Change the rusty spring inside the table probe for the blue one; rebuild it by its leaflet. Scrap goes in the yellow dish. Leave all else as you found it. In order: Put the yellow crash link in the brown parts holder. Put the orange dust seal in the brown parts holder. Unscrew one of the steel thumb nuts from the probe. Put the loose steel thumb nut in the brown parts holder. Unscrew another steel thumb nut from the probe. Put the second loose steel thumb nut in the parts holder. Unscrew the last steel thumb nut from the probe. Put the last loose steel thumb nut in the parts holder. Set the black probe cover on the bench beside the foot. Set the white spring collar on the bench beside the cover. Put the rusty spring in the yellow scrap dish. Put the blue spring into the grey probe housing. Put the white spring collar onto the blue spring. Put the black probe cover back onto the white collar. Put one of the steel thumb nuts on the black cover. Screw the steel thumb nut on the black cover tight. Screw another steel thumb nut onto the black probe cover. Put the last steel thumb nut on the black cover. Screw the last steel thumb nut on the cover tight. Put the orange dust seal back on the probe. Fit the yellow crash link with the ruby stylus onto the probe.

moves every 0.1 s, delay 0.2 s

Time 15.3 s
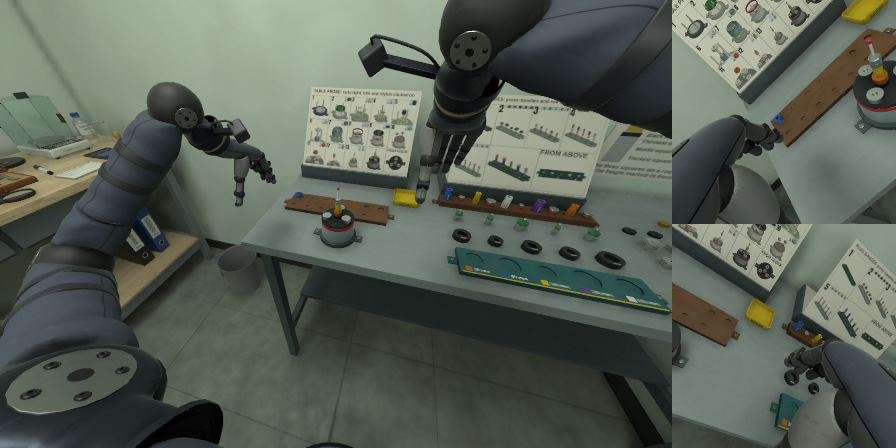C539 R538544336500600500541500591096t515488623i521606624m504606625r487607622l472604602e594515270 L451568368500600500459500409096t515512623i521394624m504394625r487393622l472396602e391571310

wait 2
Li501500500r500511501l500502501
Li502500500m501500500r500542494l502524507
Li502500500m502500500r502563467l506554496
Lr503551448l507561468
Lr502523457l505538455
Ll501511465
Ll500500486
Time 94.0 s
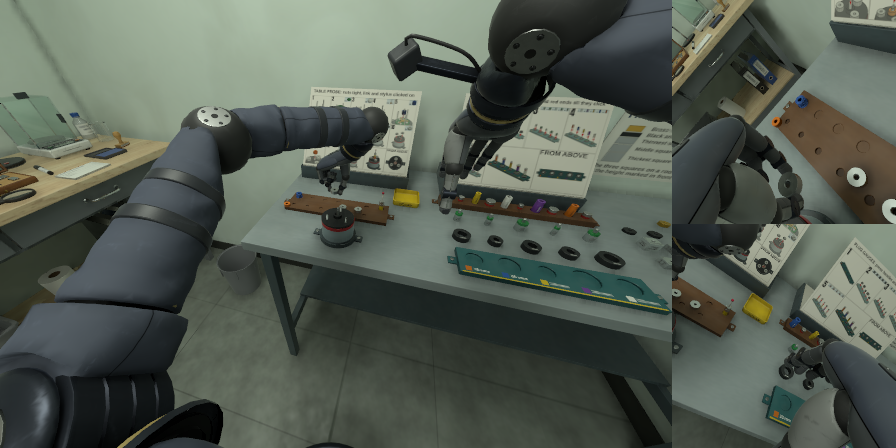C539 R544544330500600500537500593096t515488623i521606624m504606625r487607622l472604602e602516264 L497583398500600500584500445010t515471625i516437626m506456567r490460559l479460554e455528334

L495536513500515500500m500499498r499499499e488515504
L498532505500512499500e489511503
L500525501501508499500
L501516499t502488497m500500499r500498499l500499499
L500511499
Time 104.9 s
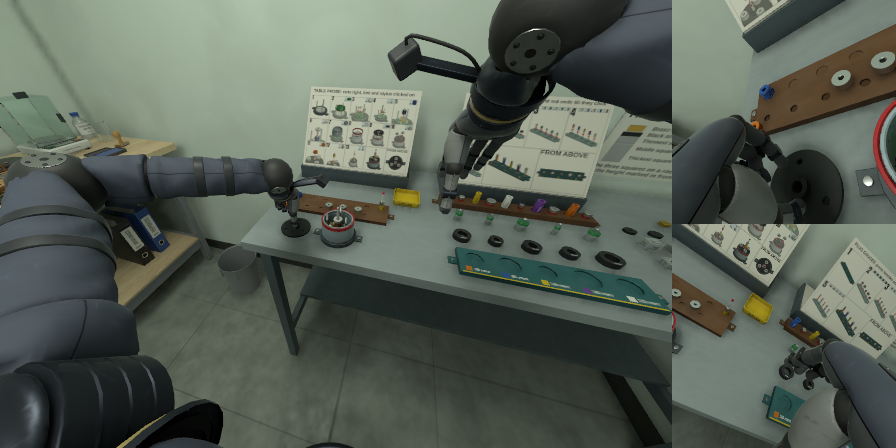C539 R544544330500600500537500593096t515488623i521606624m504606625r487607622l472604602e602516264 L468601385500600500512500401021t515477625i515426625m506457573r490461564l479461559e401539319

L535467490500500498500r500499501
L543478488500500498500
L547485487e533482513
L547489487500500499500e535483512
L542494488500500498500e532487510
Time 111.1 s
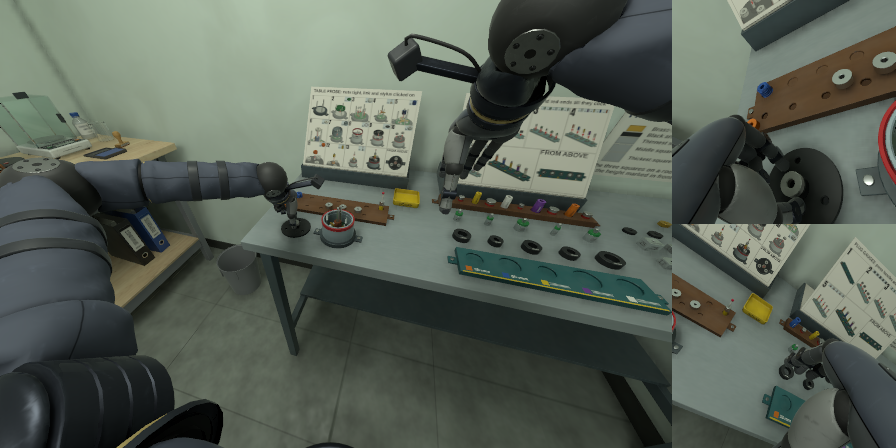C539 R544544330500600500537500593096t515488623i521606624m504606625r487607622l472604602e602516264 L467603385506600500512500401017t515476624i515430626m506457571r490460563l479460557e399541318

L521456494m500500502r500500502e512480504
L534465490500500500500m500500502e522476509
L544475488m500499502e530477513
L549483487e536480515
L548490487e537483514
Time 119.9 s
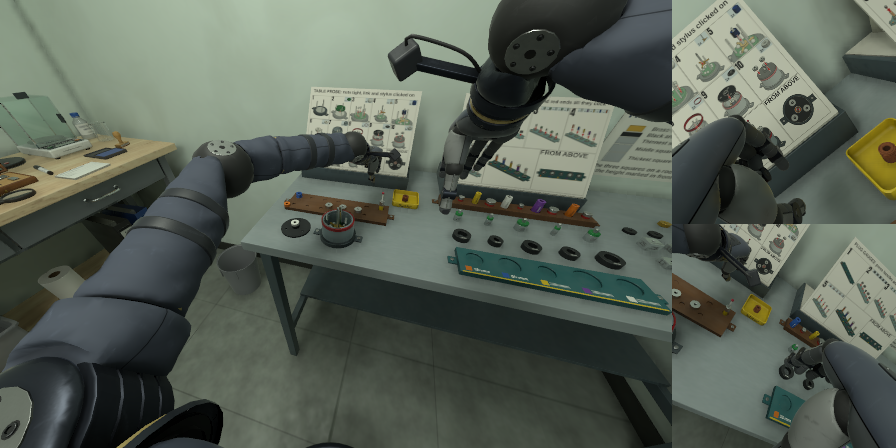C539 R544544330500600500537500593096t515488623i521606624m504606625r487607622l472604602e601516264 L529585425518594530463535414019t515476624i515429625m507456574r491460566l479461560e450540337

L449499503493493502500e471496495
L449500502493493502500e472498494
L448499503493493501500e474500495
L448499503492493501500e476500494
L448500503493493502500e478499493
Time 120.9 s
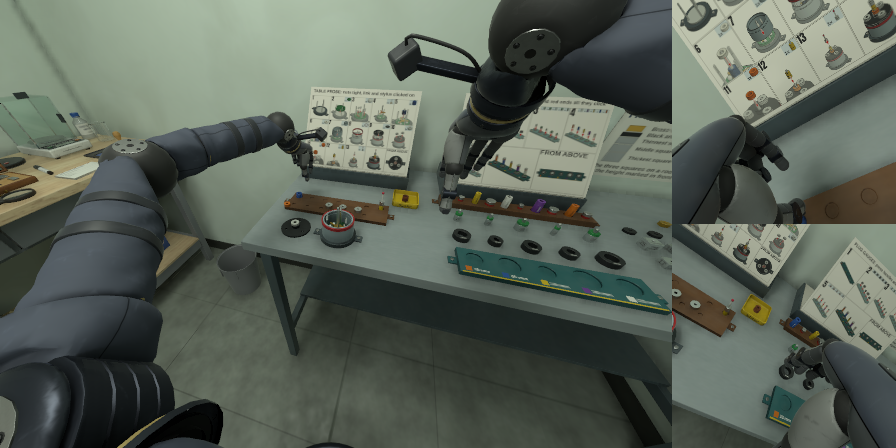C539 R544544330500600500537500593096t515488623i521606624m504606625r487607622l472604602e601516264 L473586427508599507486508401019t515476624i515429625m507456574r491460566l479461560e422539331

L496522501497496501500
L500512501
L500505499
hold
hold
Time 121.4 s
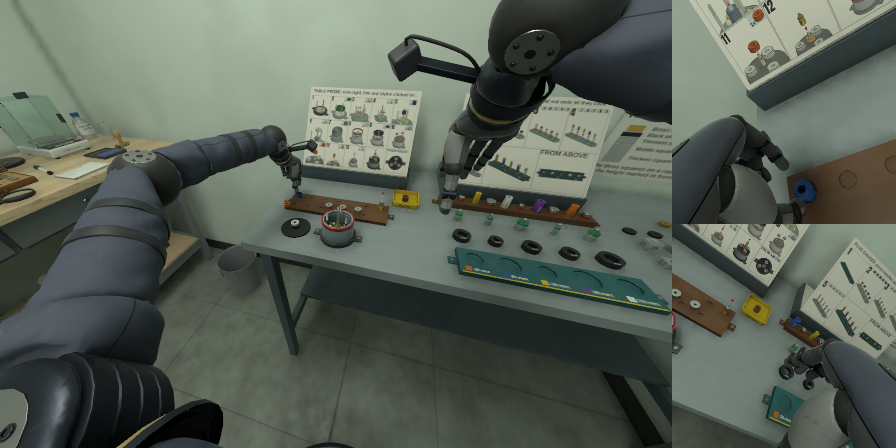C539 R544544330500600500537500593096t515488623i521606624m504606625r487607622l472604602e601516264 L465598427506600500495500400019t515476624i515429625m507456574r491460566l479461560e422543332

hold
L501508501
L501515501
L500516501
L500511500
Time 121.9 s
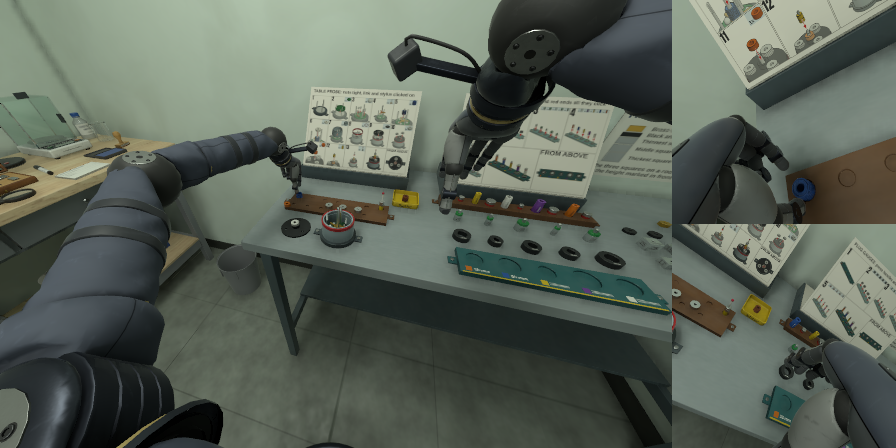C539 R544544330500600500537500593096t515488623i521606624m504606625r487607622l472604602e601516264 L465599427506600500495500400019t515476624i515429625m507456574r491460566l479461560e422544332

L500506499
hold
L500500500
hold
Lt500497500i500503500
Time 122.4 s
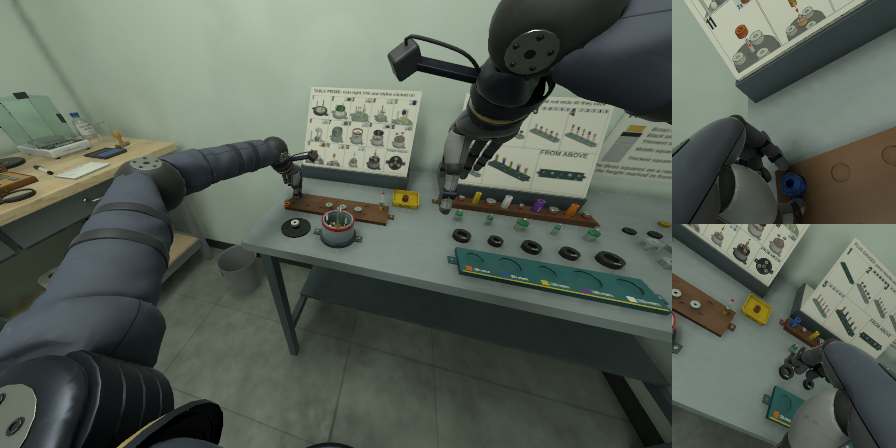C539 R544544330500600500537500593096t515488623i521606624m504606625r487607622l472604602e601516264 L465605427506600500495500400019t515476624i515429625m507456574r491460566l479461560e422546332

L500499500t500496500i500504500
Lt500496500
Lt500496500i500504500
Lt500496500i500504500
Lt500496500i500504500
Lt500501500i500504500
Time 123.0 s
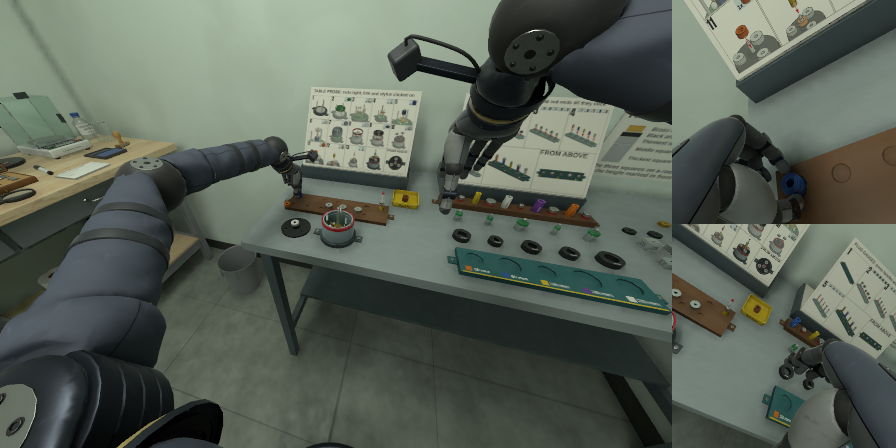C539 R544544330500600500537500593096t515488623i521606624m504606625r487607622l472604602e602516264 L465604427506600500495500400012t515472624i515433625m507456574r491460566l479461560e422546332

Li500504500
Lt500497499i500502499
Lt501490498i501504499m500500498r499500498l500500498
L500498499t501489498i501504499m500500497r500500497l501500497
L500490499t501492498i501505498r500500497
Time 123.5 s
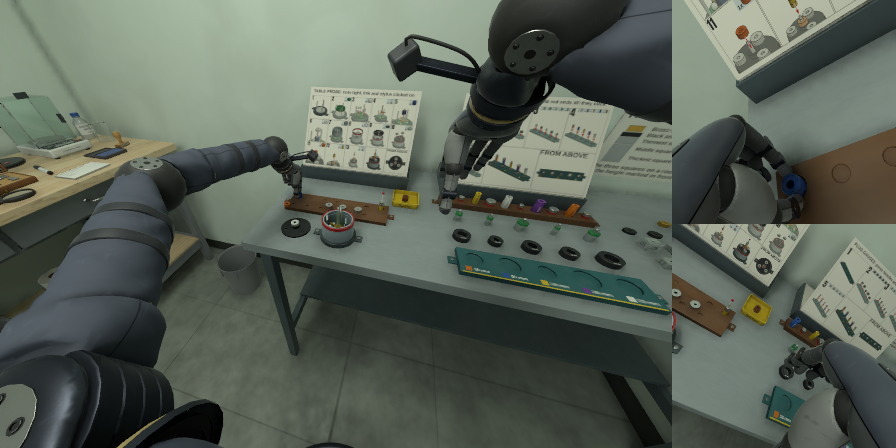C539 R544544330500600500537500593096t515488623i521606624m504606625r487607622l472604602e602516264 L465604427506600500495500400010t515472624i515438625m507456574r491460566l479461560e422546332

L500479500500499500500i501507498m500500497r500500497l501499497e501489499
L502466497500498500500m500500497r500500497e500482497
L506458492500497500500m500500497r500500497l500500498
L513460481500497500500m500500497r500500497l500500498
L520468471499497500500
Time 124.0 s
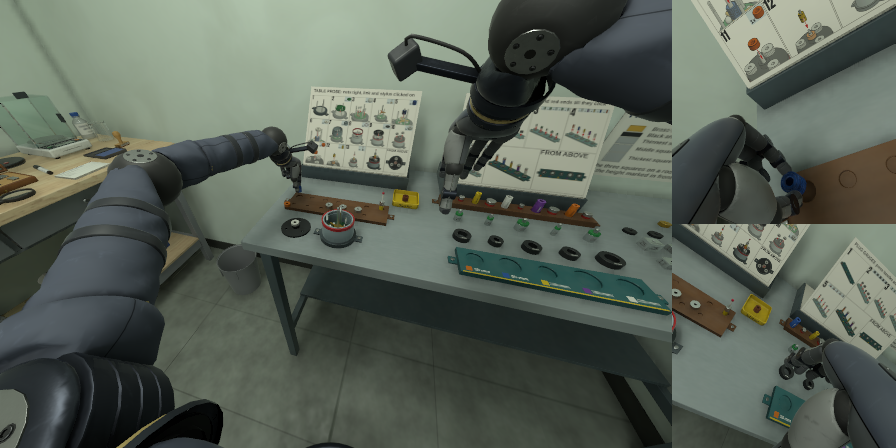C539 R544544330500600500537500593096t515488623i521606624m504606625r487607622l472604602e602516264 L465596427506600500496500400008t515469624i516437625m507456570r490460561l479460556e422542331

L524478464499497500500m500500497r500499498l500499498
L527486460500497500500e491484491
L528490458500497500500e495484493
L529491457499496500500m500500499r499498499
L529491457499497500500
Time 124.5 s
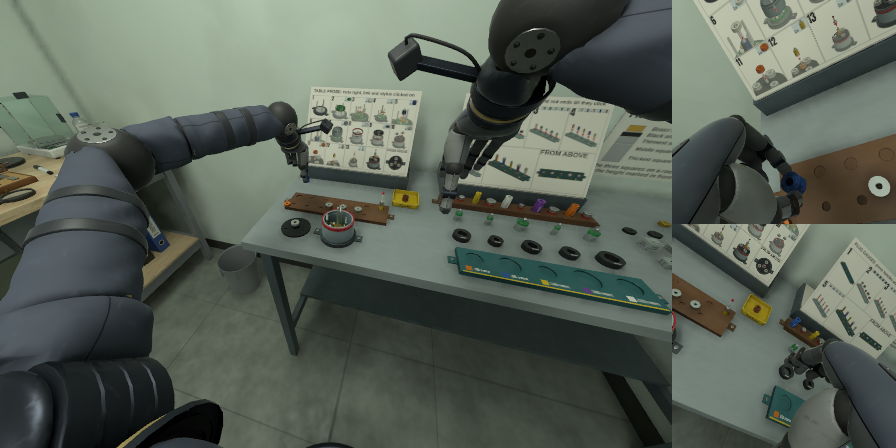C539 R544544330500600500537500593096t515488623i521606624m504606625r487607622l472604602e602516264 L476580411506600501502501400008t515469624i516437625m507456566r491459558l479459553e417532327

L529490458499497500500
L529490458499497500500
L529492459499497501500e512484499
L526496464500498501500e514486500
L520502471499498500500e512492501
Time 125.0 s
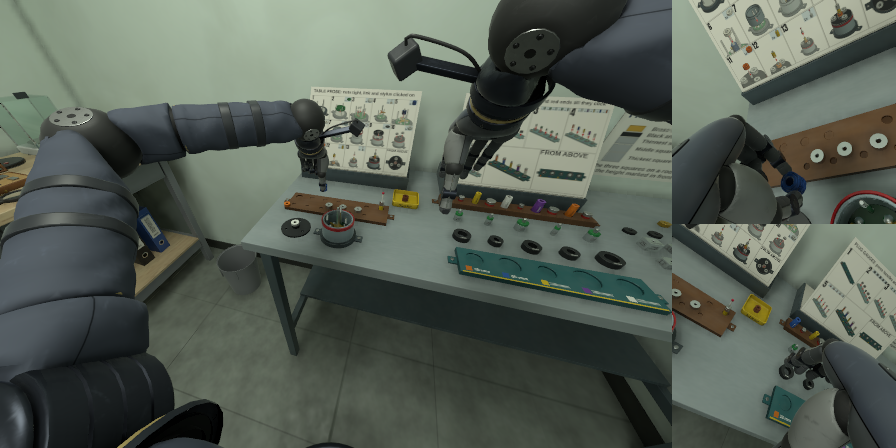C539 R544544330500600500537500593096t515488623i521606624m504606625r487607622l472604602e601516264 L491575388506600501508500400008t515469624i516437625m507456565r490458557l479459552e418526325

L511509484499498500500e507499502
L504513495e504503503
L500510499e501503502
hold
hold
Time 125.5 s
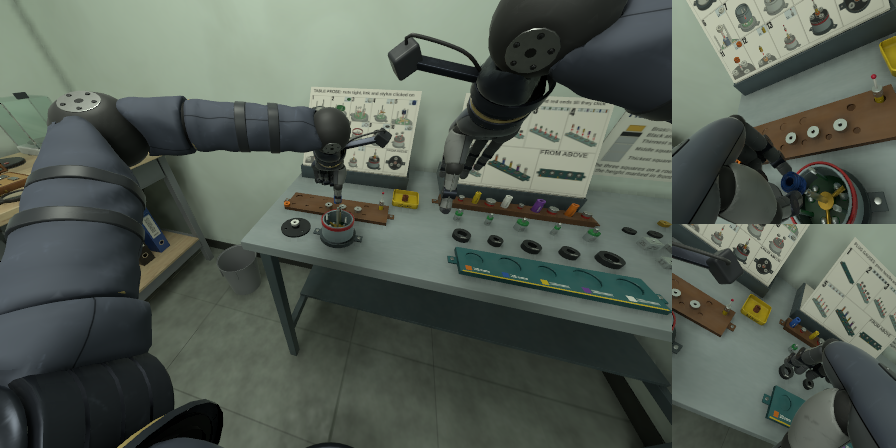C539 R544544330500600500537500593096t515488623i521606624m504606625r487607622l472604602e601516264 L500577376506600501512500401008t515469624i516437625m507456565r490458557l479459552e423523326

hold
hold
L501503500
L501506499
L501508499
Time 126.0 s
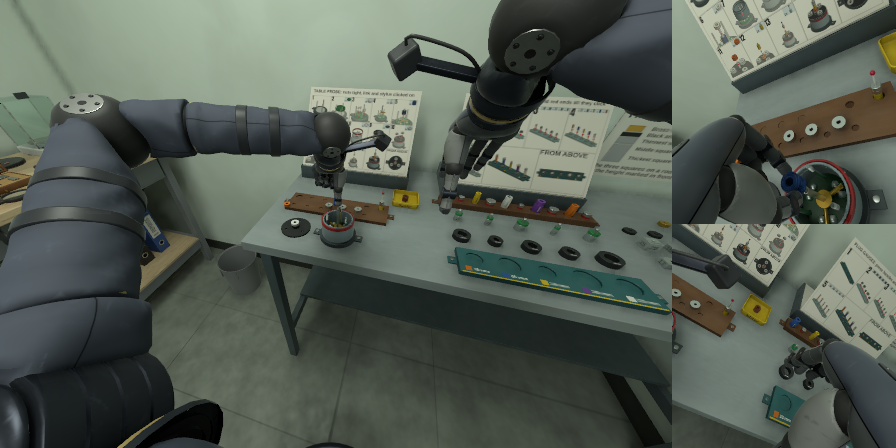C539 R544544330500600500537500593096t515488623i521606624m504606625r487607622l472604602e601516264 L500578376506600501512500401008t515469624i516437625m507456565r490458557l479459552e423523326

L500507499
L500507499
L500508500
L500511500
L500515500
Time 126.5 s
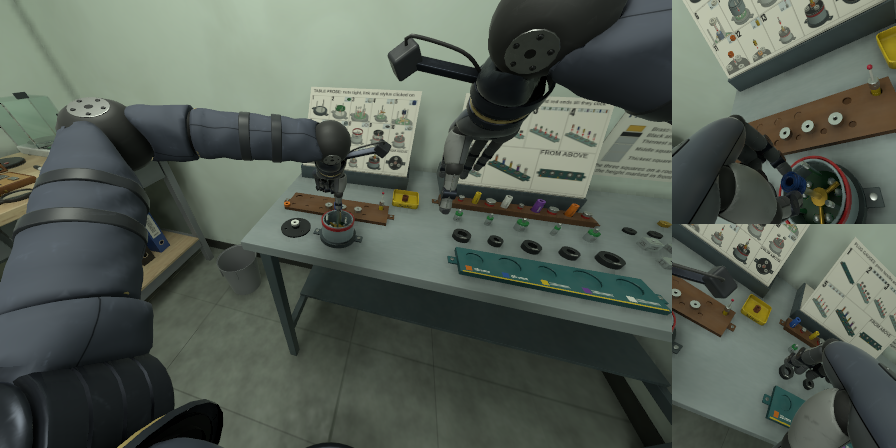C539 R544544330500600500537500593096t515488623i521606624m504606625r487607622l472604602e601516264 L500582376506600501512500401008t515469624i516437625m507456565r490458557l479459552e423524327

L500519500
L500520500e501504502
L500519500
L500517499
L500513499
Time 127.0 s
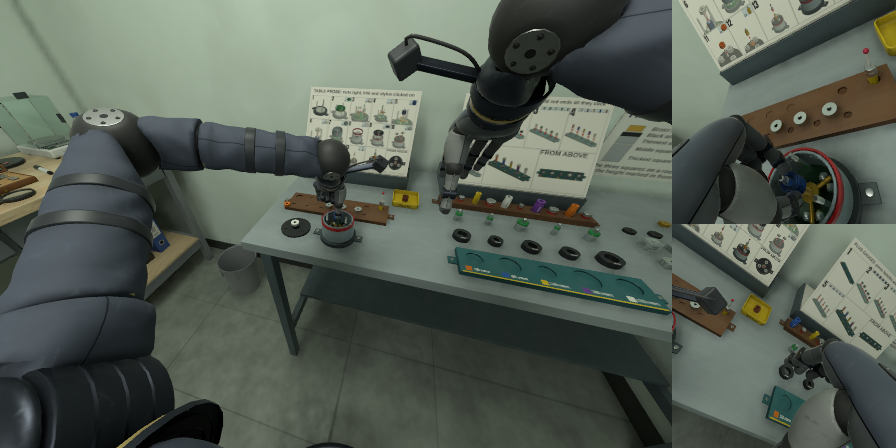C539 R544544330500600500537500593096t515488623i521606624m504606625r487607622l472604602e601516264 L500591376506600501512500401008t515469624i516437625m507456565r490458557l479459552e424527328

L500509500
L500505500
L500502500
hold
hold
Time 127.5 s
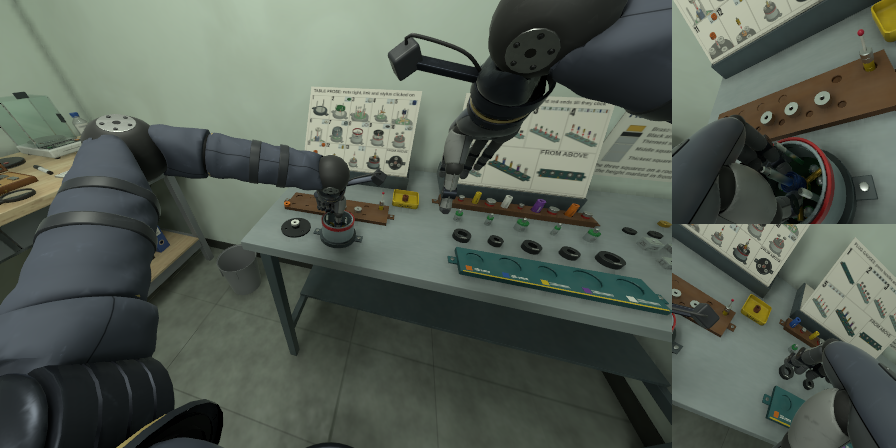C539 R544544330500600500537500593096t515488623i521606624m504606625r487607622l472604602e602516264 L500597376506600501512500401008t515469624i516437625m507456565r490458557l479459552e424530329

Lt501497499i500503499
Lt499500500i500501500
Lt500501500i500498500
Lt500502500i500497500
Lt500504500i500496500
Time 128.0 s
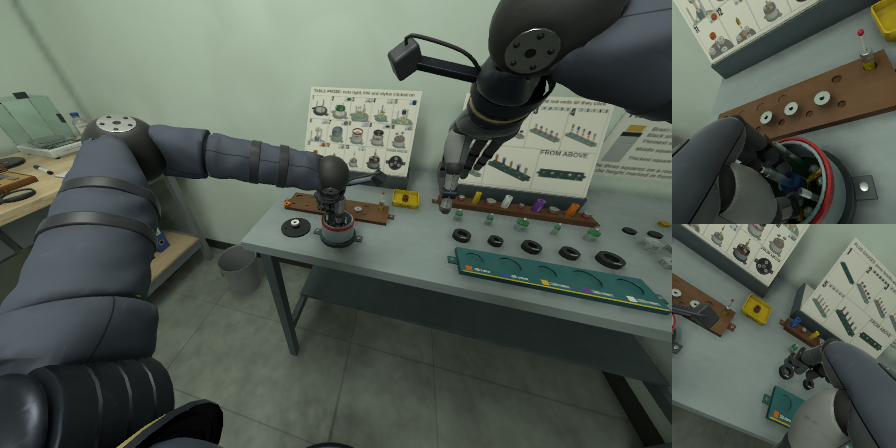C539 R544544330500600500537500593096t515488623i521606624m504606625r487607622l472604602e601516264 L500597376506600501512500401009t515470624i515437625m507456565r490458557l479459552e424530329

Lt500503500
Li500498500m500501504r500502502l500500502
Lt501501500i500499500m499500506r500501504
L500493500m499500506l500501505
L500480500t500501500m500500502r500500502
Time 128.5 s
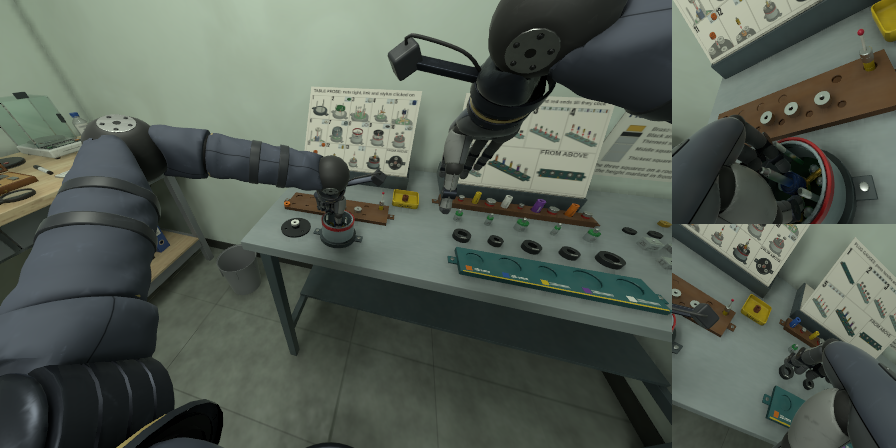C539 R544544330500600500537500593096t515488623i521606624m504606625r487607622l472604602e601516264 L500597376506600501512500401014t515474624i515432625m507457567r490459558l478459553e424530329

L500468500m500500502r500500502
L500460499m500500502r500500502l500500502e497484493
L490464502r500500502e490485490
L475478507t500501500i499500500m500500502r500500502l501500501
L460494512m500500502r500500502
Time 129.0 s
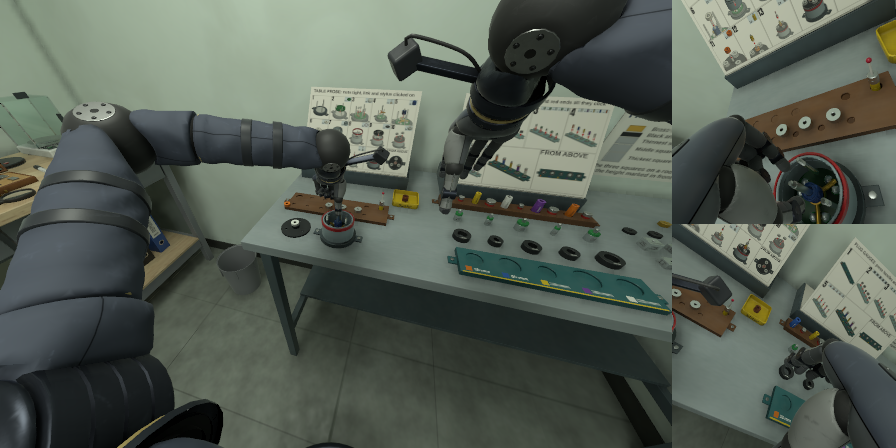C539 R544544330500600500537500593096t515488623i521606624m504606625r487607622l472604602e601516264 L500583376506600501512500401016t515475624i516432625m506457572r490459563l478460558e423526327

L452505515
L450514515l500501501
L452521514r500501501e466520485
L461527511500500500500e474518487
L475532507e484517493
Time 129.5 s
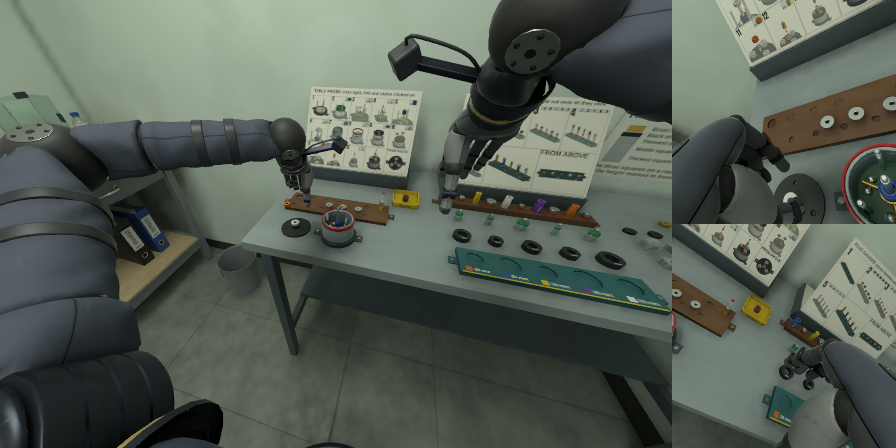C539 R544544330500600500537500593096t515488623i521606624m504606625r487607622l472604602e602516264 L477583382506600501512500401016t515475624i515431625m506457574r490459565l478461559e407530321

L487531503e491513497
L495524501
L500514500
L501506500
hold
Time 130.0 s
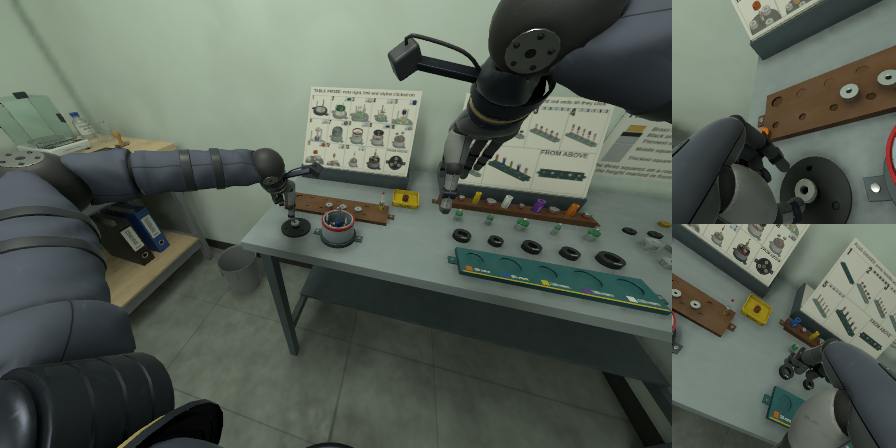C539 R544544330500600500537500593096t515488623i521606624m504606625r487607622l472604602e602516264 L467598385506600500512500401016t515475624i515431625m506457574r490460566l478461560e399538317

hold
L500508499t500503500i500497500
L500515499e499511502
L500516499
L500512500
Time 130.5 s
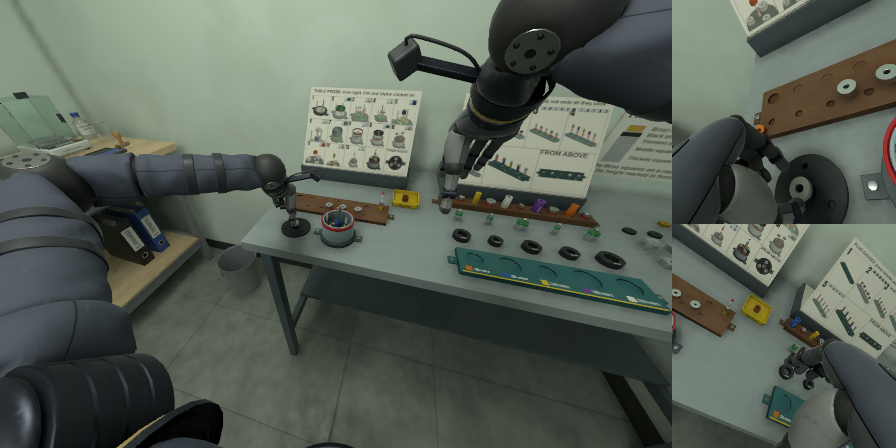C539 R544544330500600500537500593096t515488623i521606624m504606625r487607622l472604602e601516264 L467601385506600501512500401019t515477624i515430625m506457574r490460566l478461560e399539318

hold
hold
hold
L500500500
Lt500496500i500504500
Lt500495500i500505500
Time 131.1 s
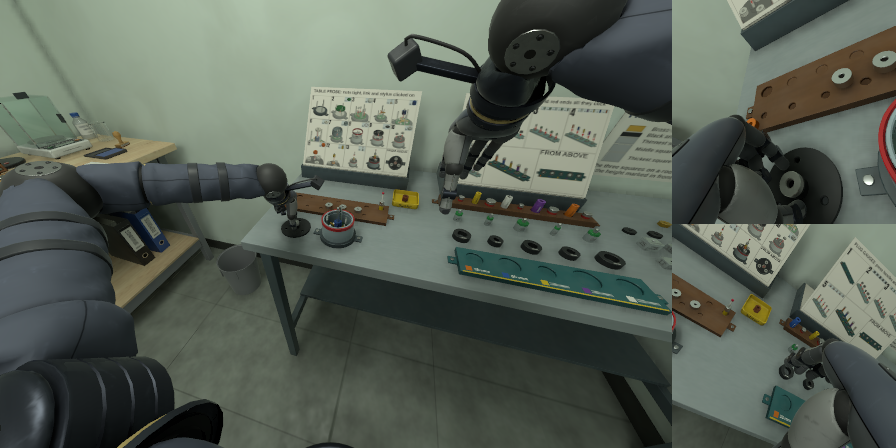C539 R544544330500600500537500593096t515488623i521606624m504606625r487607622l472604602e601516264 L467605385506600501512500401021t515478624i515428625m506457574r490460566l478461560e399542318

Li500505500
Lt500496500i500506500
Lt500497500i500505500
Lt500497500i500506500
Lt500499500i500503499
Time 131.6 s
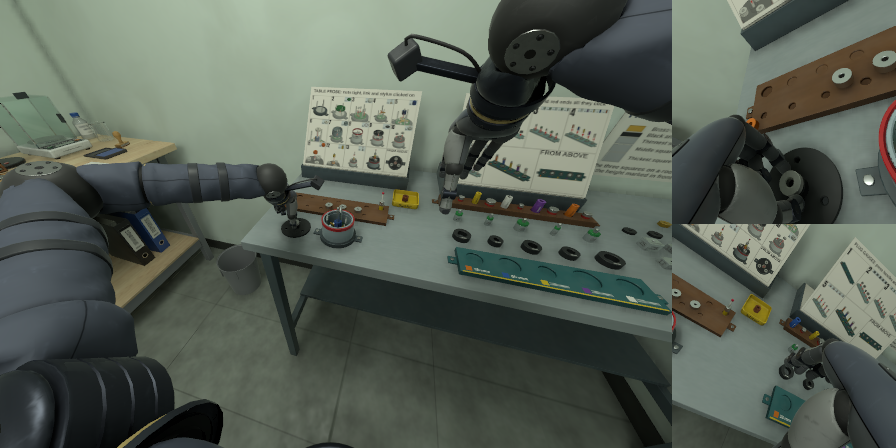C539 R544544330500600500537500593096t515488623i521606624m504606625r487607622l472604602e601516264 L467605385506600501512500401012t515473624i515435626m506457574r490460566l478461560e399542318

Lt500495499i501507498m500500498r500500499l501499498
L500499500t501492498i502508497m500500497r500500497
L500491500t501491498i501507498m500500497l501499497
L500480500t501490498i501508498m500500497r500500497
L502468499m500500497r500500497l501500498
